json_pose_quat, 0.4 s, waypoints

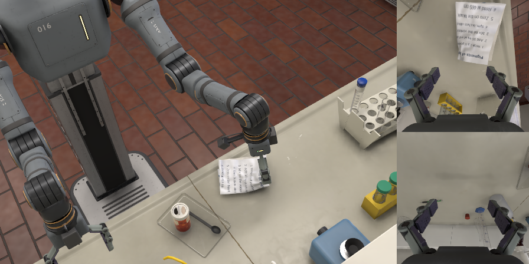R 642 -217 1066, 27 0 -96, 0 100 0, 106. L 629 293 1007, 7 13 -99, -89 46 0, 100. Camera 1173 -160 2029, -56 28 -78, 53 84 -8
{"right": {"position": [0.642, -0.217, 1.066], "rotation": [0.137, 0.000, 0.991, -0.002], "gripper": 0.106}, "left": {"position": [0.629, 0.293, 1.007], "rotation": [0.062, -0.519, 0.851, 0.036], "gripper": 0.100}}

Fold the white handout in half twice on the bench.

{"right": {"rotation": [0.138, 0.000, 0.990, -0.002]}, "left": {"position": [0.626, 0.293, 1.003], "rotation": [0.049, -0.354, 0.933, 0.029], "gripper": 0.060}}
